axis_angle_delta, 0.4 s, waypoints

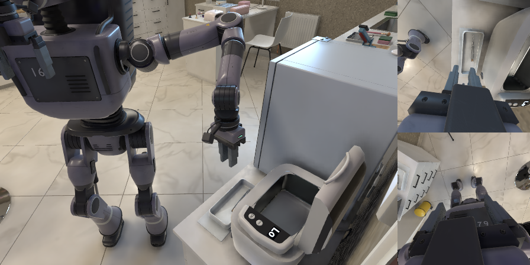R 279 14 463, 0 0 -100, 0 -100 0, 94. L 302 523 178, 7 7 -99, 76 64 10, 26. Camera 838 449 690, -80 -2 -60, -1 100 -3

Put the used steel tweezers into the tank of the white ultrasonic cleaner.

right position: 0.0 0.0 0.0
left position: 2.6 3.9 -11.2; rotation: 0.05 -0.07 1.00 12.2
